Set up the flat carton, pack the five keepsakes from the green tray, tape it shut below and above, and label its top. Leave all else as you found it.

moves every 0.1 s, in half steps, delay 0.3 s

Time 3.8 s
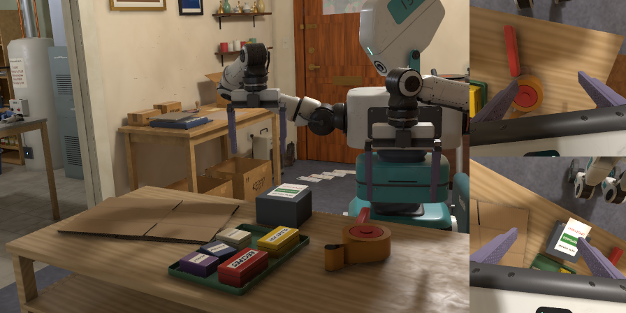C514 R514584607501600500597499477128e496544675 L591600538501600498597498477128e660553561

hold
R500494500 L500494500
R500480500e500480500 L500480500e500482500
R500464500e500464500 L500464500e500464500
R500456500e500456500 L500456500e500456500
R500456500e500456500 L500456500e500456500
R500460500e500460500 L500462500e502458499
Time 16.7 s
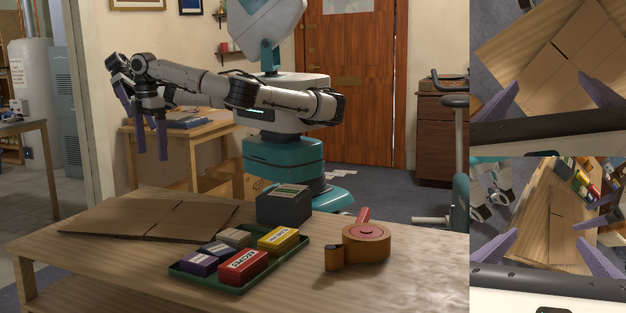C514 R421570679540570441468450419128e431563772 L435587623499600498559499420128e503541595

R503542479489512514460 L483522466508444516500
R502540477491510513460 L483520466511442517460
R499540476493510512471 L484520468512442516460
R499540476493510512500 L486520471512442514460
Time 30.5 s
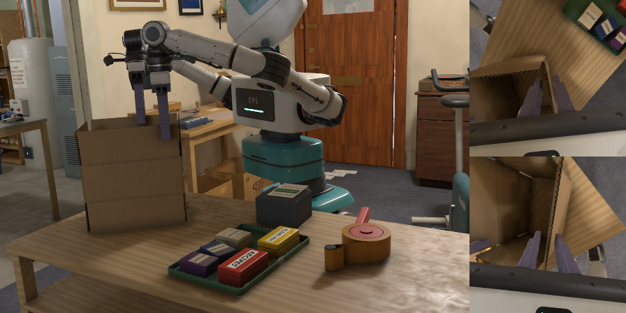C514 R427566635505593463485537592035e432519733 L453566587499600499514499401036e523526581

R499472516504500503540 L495454498497498526516
R489440519503496510540 L508436489499490534500
R471412519503490523540 L528432480506480535500
R453402508505482538540 L557450467517466530500
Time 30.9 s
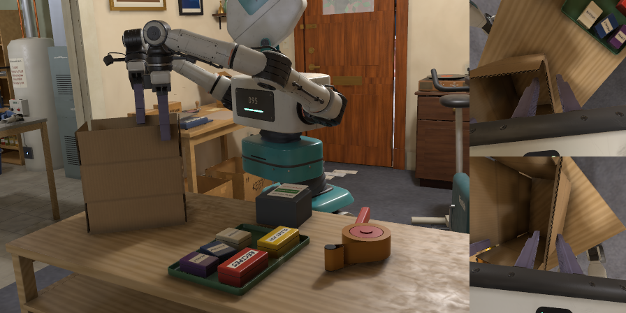C514 R427564636504593464485536592035e433517733 L452563587493600498514499401036e527524579

R439404494508476547540 L586472458528456520500
R439420481509472549540 L602500459530454512500
R445438474511468546535 L610524466529456508500e630546461
R456458468513466540500 L614542473524460504500
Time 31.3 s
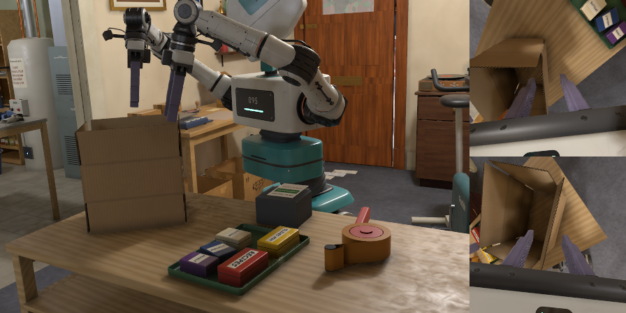C514 R419544639488593466469529591082e439509729 L461551581469595501533512406052e549526567

R464474464514466533500 L615554475522464500500
R471490463513464527500 L614562478519468497500
R476504465513464522500 L614566482517472494500
R481514467513464518500 L612568483515474490500
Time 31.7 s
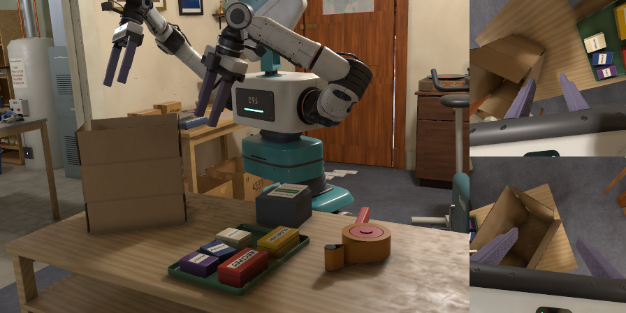C514 R408532633466589469441506580125e445506718 L486557573461592508560532426052e578538561

R485522465514464515500 L611570481514476487500
R488532466516462514500 L611572481512480483500
R491540469516460510500 L613572480511482481500
R492550470515460508500 L612572478511486477500
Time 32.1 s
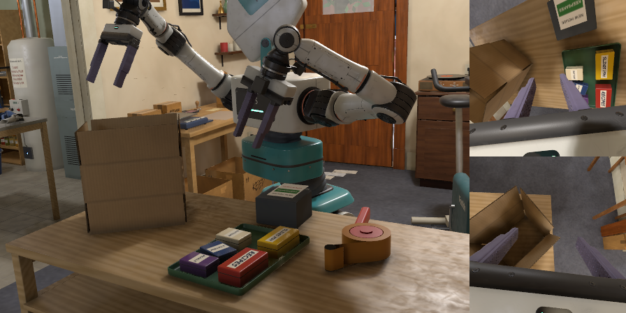C514 R404532626462587468423489563125e445507713 L507569569461592510573537443052e597549563

R495558471515458508500 L610572475510488475500
R498566474514454506500e481526494 L609572469506490472500e539532534
R502574477513452503500e479530497 L612572465507492468500
R502580481512450501500 L609570460506496466500e525506523
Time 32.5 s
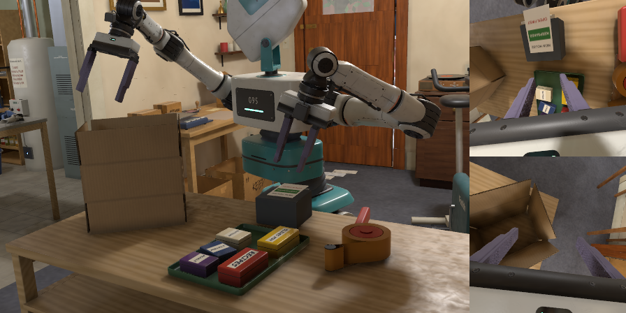C514 R401543617465588468408474531125e442514706 L535587564474596514586529459052e617562574

R501584484513450500500 L607568459505498464500e523480520
R503570487511460499500 L585554465503500470500e518472514
R505550491506472499500 L560538473501500479500e509474505
R502526495503484501500 L532520484499500489500e504482503
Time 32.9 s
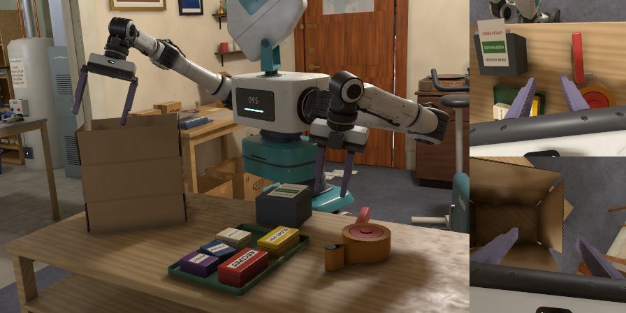C514 R402560612476591466405471491125e437522704 L559603556496598518593511465052e623564580

hold
R501500502 L500502500499500498500
hold
L499500498
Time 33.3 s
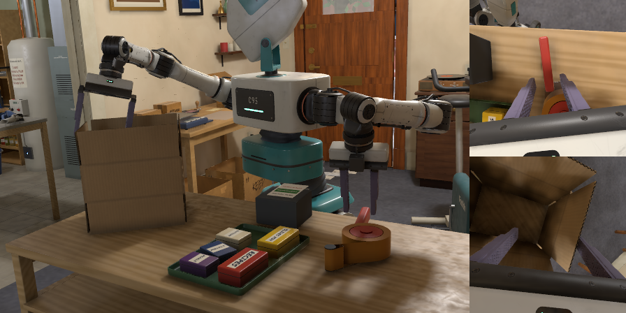C514 R402569610482592466408472472125e435525703 L571611551508598520594499465052e625560582

hold
L501508502
L502530508500502500500
L503546514500504500500
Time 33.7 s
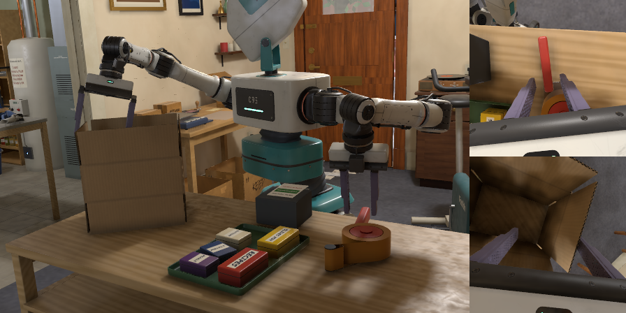C514 R403569611482592466408472473125e435525704 L571611551509598520594498465052e624560581

L504550513
L503548512500502500500
L503542510
L501532506
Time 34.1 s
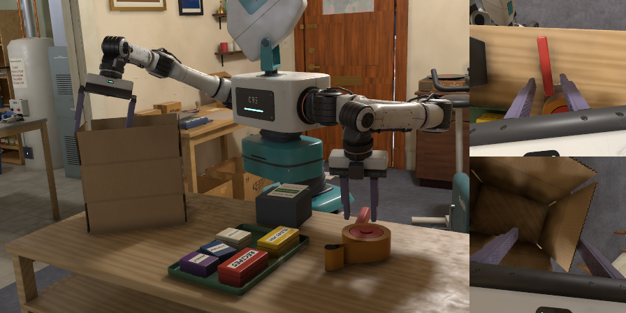C514 R403569611482592466408472473125e435525704 L571618553510598519593498464052e626560584

L501516502
hold
hold
L501500502500500500460
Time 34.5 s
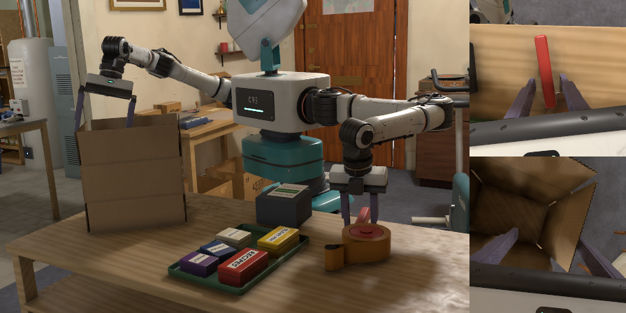C514 R403569611482592466408472473125e435525704 L572626555510598519593498463052e627559584

L500500500500500500460
L500500500500500500460
L500500500500500500460
L500500500500500500477
hold
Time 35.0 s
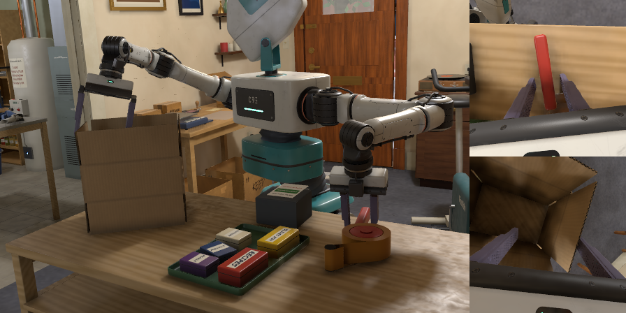C514 R403569611482592466408472473125e435525704 L572627555510598519593498463044e627559585

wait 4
L496468502
L487440504498498501500e497506495
L450432511492490502500e484508481
L411436523488482503500e466504463
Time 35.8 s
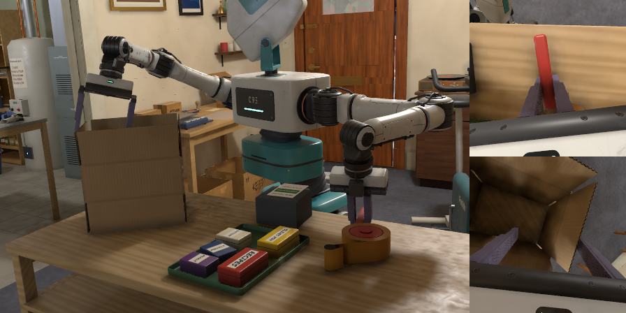C514 R403569611482592466408472473125e435525704 L572627555509598519593498463022e627559585

L389444532487480504500
L385452538487480504500
L385460547489478505500
L386464554491478509500
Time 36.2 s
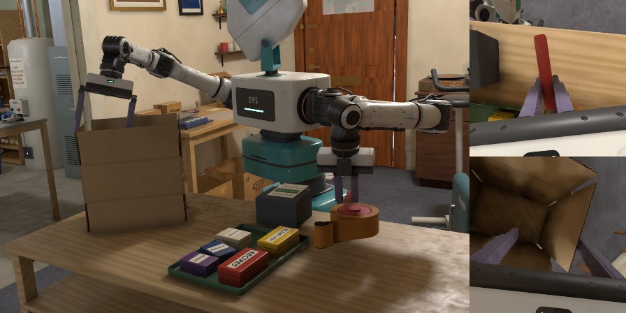C514 R403569611482592466408472473125e435525704 L561613558507598516596498471022e623560580

L389470564493478508500
R500500500 L392476571495478507500
L396482578497478508500
L400488582497480508500e402480468
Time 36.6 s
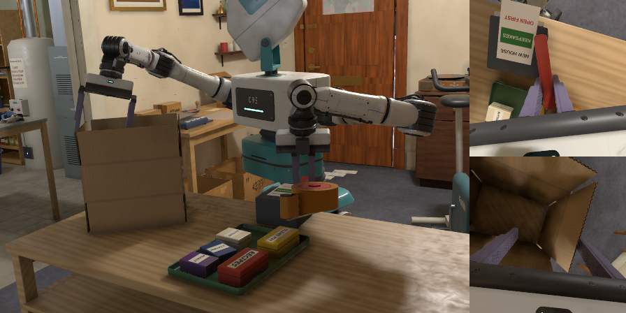C514 R403569611482592466408472473125e435525704 L533603570501600509599500489022e603558565

L405496589499480507500e396480475
L412504597503480505500e395482482
L421512601506480504500
L429518604508480503500
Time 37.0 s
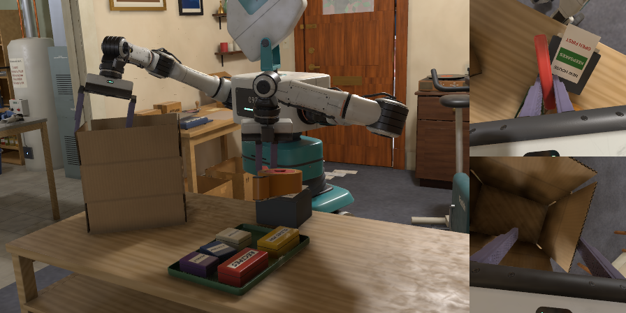C514 R403569610482592466408472473125e435525704 L510600588495600506600504506022e580554558

L437528609510482502500
L445538611511482499500
L454548610511482495500e397514522
L462556599513484494500e412518525
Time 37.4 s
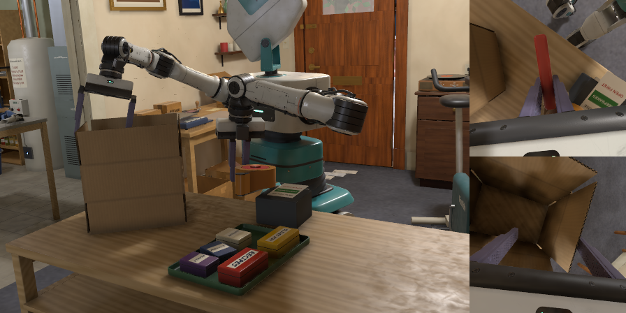C514 R402569610482592466408472473125e435525704 L495603608492599511598505520022e562552557

L478564564509490496500
L491568527504494498500
L498552505
L502532499
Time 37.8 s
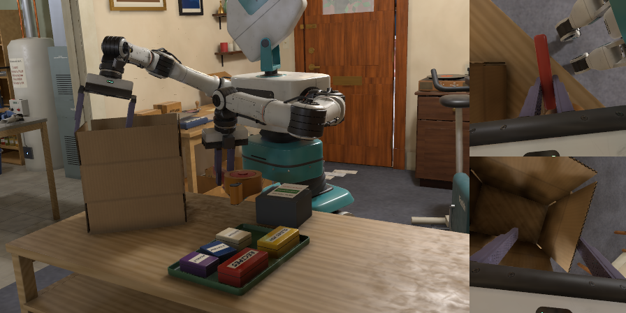C514 R402569611482592466408472473125e435525704 L484616634494598520594499534022e538558563

L501514497
hold
hold
L501498497496500497500
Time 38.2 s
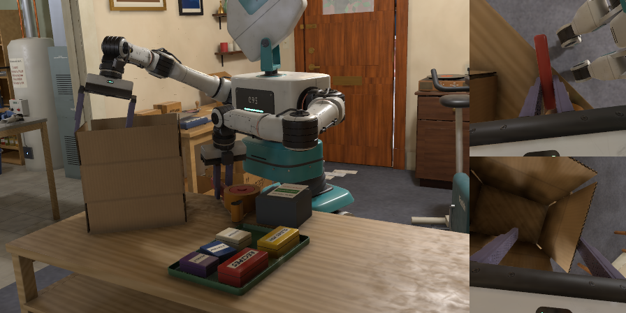C514 R403569610482592466408472473125e435525704 L484626636493597521593499536022e537563563

hold
L500498500
L500500500500500500526
hold
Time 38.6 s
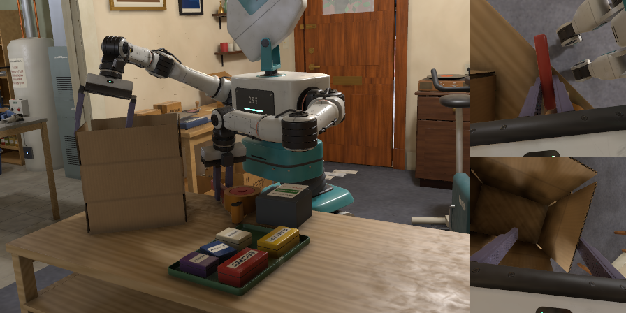C514 R402569611482592466408472473125e435525704 L484626636494598521593498536022e537562563

hold
hold
hold
L500500500499500498500
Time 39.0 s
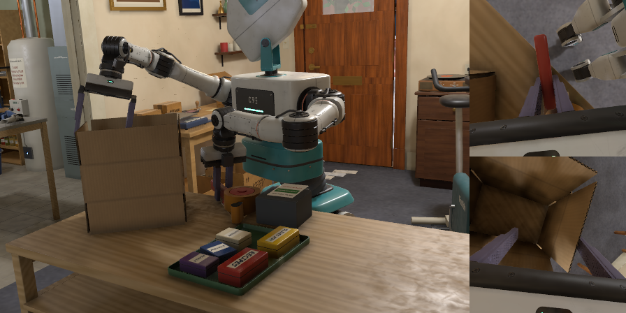C514 R403569610482592466408472473125e435525704 L483626636493598521593499536022e537563563

L502496499
L504474494
L505446487500500500460
R498498496498500496500 L500422478500502504460
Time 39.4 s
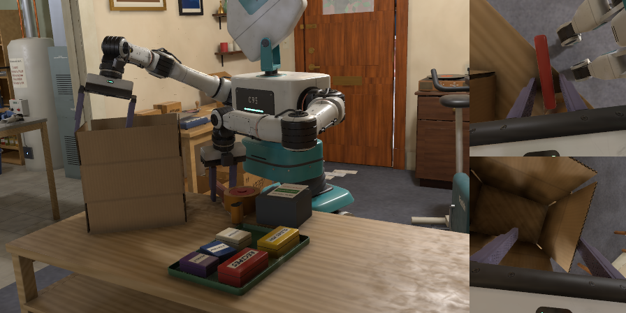C514 R402569611482592466408472473125e435525704 L484626636494598520593498536048e537562563

R497496490495500494500 L494406470498504510460
R495494485491500491500 L482398458495506516460
R492494484490500489500 L472392451494510523477e540454491
R493498490494502492500 L467390451493510530500e546456493
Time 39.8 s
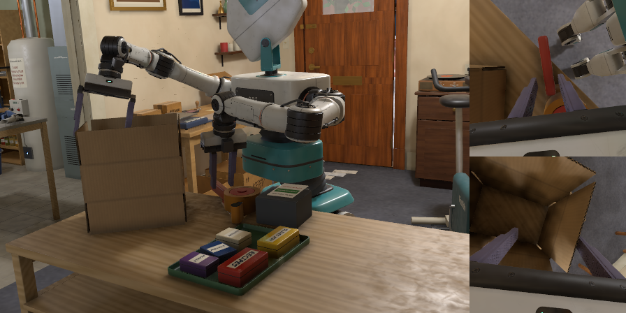C514 R402569610484592464407473473125e435526703 L483609631490597520594502534023e542555561

R496502500 L465388452491506536500
R500504509504500505500 L463388456489504537500
R503504514508498512500 L460394459490502534500
R506504513510498511500 L466418468493500526500
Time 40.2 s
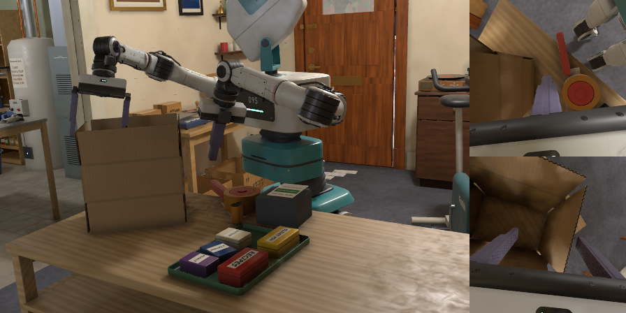C514 R401568607489591460406478475125e435528702 L478587621473595516593522528000e549547560

R505502511508500507500 L479444479494500519500
R504500505504500505500 L488472490
L495492498
hold
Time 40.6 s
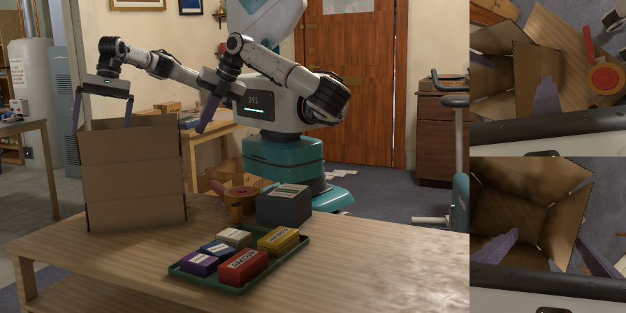C514 R402569610483592465408473473125e435526703 L470567613452587511586544525000e554542560

hold
R504496505504498498500 L473496504500498504500
R509490509505496497500 L443492506500496509500
R520490510508496498500 L424498499500498513500
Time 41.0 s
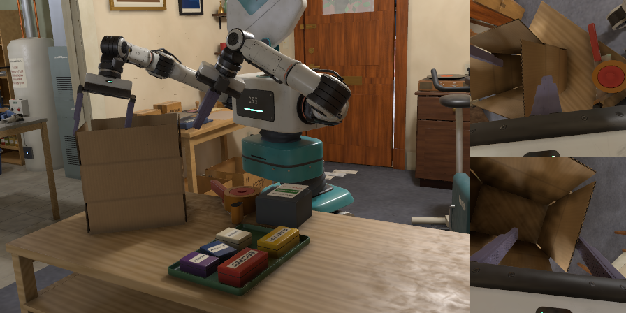C514 R402569610482592466408472473125e435526703 L469564613450586510585547524000e555541560

R536494509512500497500 L418508491502500517500e475512503
R546498507513500498500 L424528486501500520500
R548504508513498498500 L432546484499500521500
R556520510517498494500 L445560487498500519500
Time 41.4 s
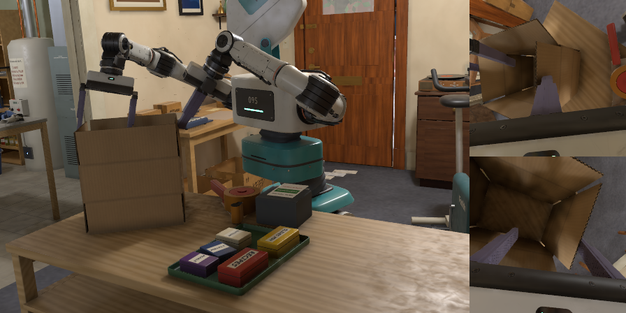C514 R406567613485595472408476469126e437524701 L454564613442581510580554525000e547542562

R563538511521498492500 L461562493498500519500
R556558510523496493500 L480556496499500516500
R544572507523496493500 L493552499498500510500
R540586505520494490500 L496546495
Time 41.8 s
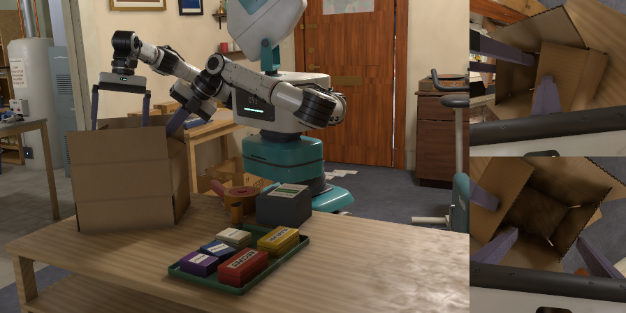C514 R418571615487598483407482467126e439523698 L442574611430571509571566525000e547551560

R538596499513492491500 L500536491502500495500
R525564492 L511484490505496493500
L539426499507492492500
L557400490510488488500
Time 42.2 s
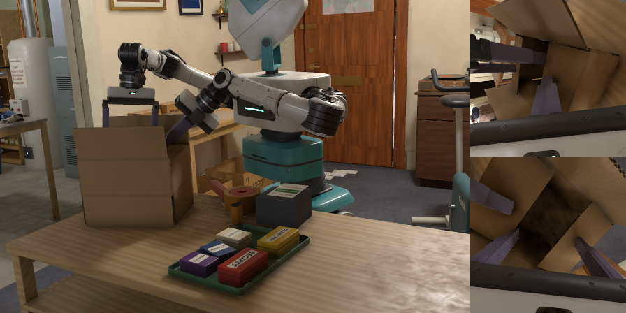C514 R422582616489599493407487465122e440526694 L443579611427567508567570524000e550554559

R507518501 L557402476514486484500
L548420448520478477500e519450506
L539442421527470469500
L533458408531466467500
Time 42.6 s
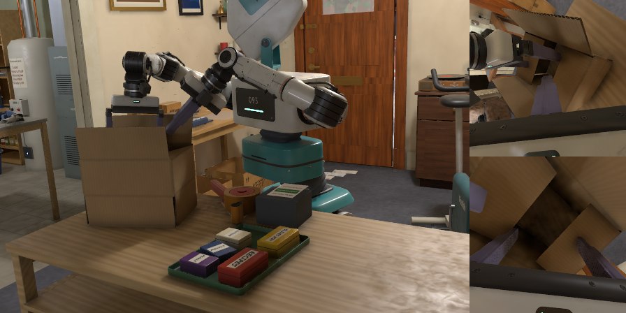C514 R423585616488599494408486464125e439528694 L452563609431572508570563533000e552548559

L522472404531468467500
L502496408533476473500
L478524419538486481500
L453556441538502497500
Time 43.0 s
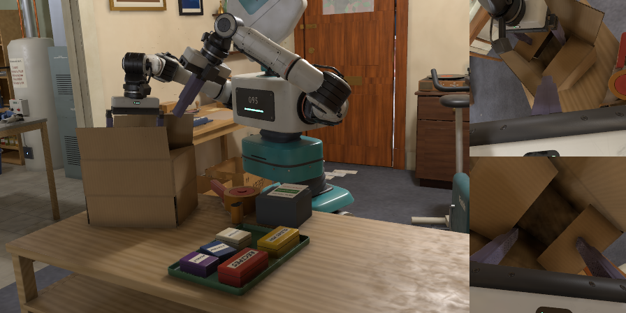C514 R424586616489599494408488464125e439528694 L460550588449585512570533563000e554538561

L439570467532514511500
L453550499523514515500
L466538526515512513500
L470532544511512508500
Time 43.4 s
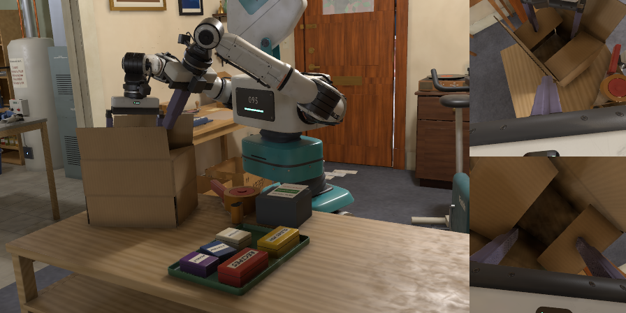C514 R424586616489599494408488464125e439528694 L453558576454582534571511569000e549543561

L474528555508514507500
L474532562510516511500
L476536561512520516500
L483546560518524522500
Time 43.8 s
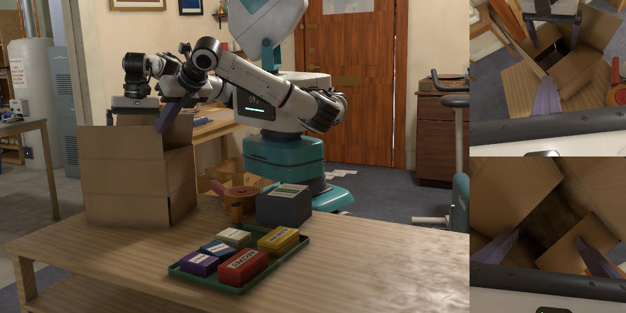C514 R423586616488599495408487464124e439528694 L448559582449569551578511562000e547552560

L485558565520528523500
L483580571514524515500
R507498479 L481600570506516504500
R494504496500500500500 L494504496500500500514
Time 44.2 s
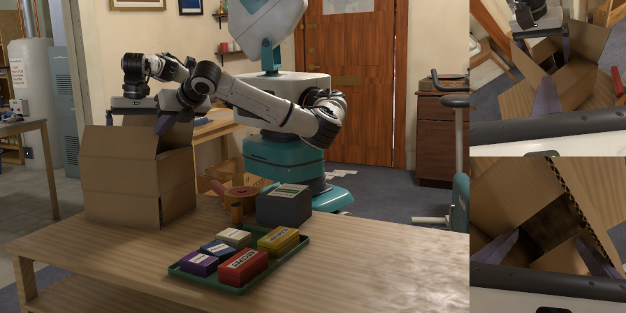C514 R423586618490599495408489464123e438528695 L446562590446553566583518553000e548560559

L491498482497496495505
L493506499
R509508496
R505508497503502496500 L501510511498502496500
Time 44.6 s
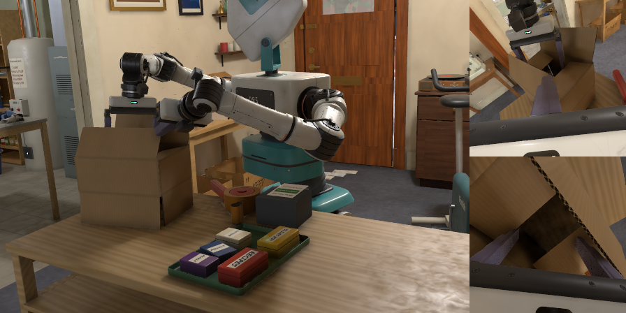C514 R421586619489599494408487463123e437528697 L445562591445543571583524550001e550567559

R507508496
L495508504
L494502492496494495500
L489492472492484493500
